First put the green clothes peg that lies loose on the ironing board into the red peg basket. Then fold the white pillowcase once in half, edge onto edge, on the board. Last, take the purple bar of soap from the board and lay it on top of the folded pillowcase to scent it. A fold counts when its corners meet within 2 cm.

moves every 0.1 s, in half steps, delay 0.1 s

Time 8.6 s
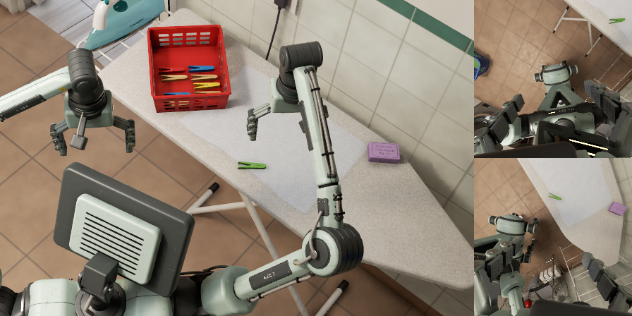C557 R548791453500600500599500510116e564770380 L455793442500600500599500510116e382772421

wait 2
R503500499502502501500
R507502500503504502500
R513504499507504505500
R517504500509506508500
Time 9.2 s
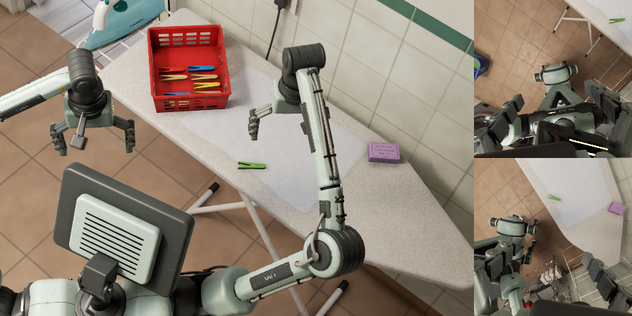C557 R550792453498600503600502508116e566771378 L455793442500600500599500510116e382772421

R521504498510510510500e516516477
R524506500512512511500
R527508499515514513500
R530510502516514516500e528530466
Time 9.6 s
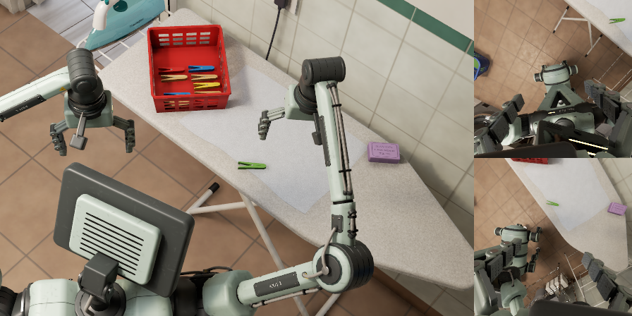C557 R555793453490599513599511499116e571776373 L454793442500600500599500510116e382772421

R532512503517514517500
R531514504518516520500
R530516509518518522500e536548466
R528518512520518524500
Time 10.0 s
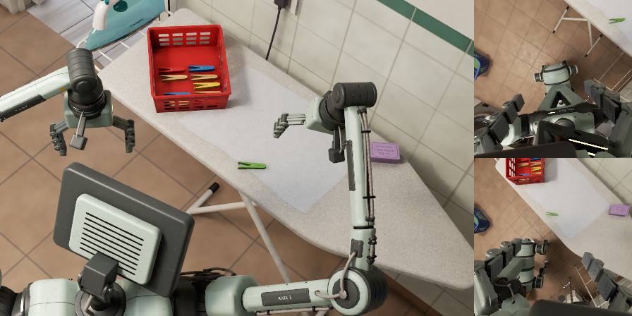C557 R562796454477593529596527490116e579786365 L455793442500600500599500510116e382772421

R524518514521516526500
R522518518521514529500e536564476
R517518524520514531500
R510516528520514531500
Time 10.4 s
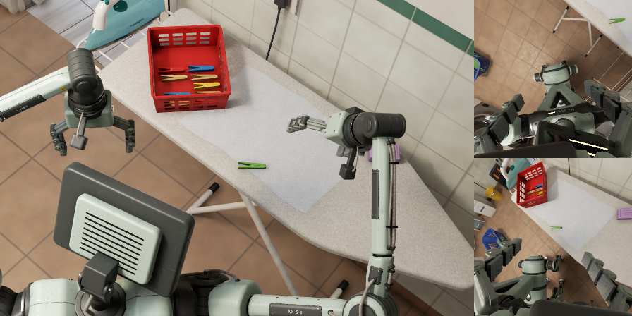C557 R567800459462580547585550485116e587800360 L455793442500600500599500510116e382772421

R501514534519512532500e534574499
R494510537518510534500e535578509
R486512541515508535500e532576517
R479514541509506536500e528574527
